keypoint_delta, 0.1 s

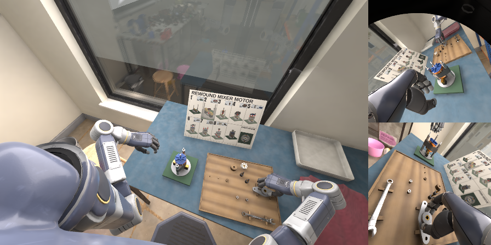R 389 723 171, 0 100 0, -76 0 65, 27, tips 15 24 125, 24 66 126, 6 66 126, -10 40 66, -21 39 59. L -160 610 319, 20 98 3, -97 21 -13, 19, tips 15 -30 125, 21 -64 125, 4 -65 126, -12 -65 122, -28 -67 109. Base. Camera 764, 0 77 63, 100 0 0

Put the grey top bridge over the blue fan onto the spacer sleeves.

R500491500488499511513499489t501517495i499493497m500494497r500500497l500500498 L500500500t500500500i500500500m500500501r500500500l500500500 B500500500
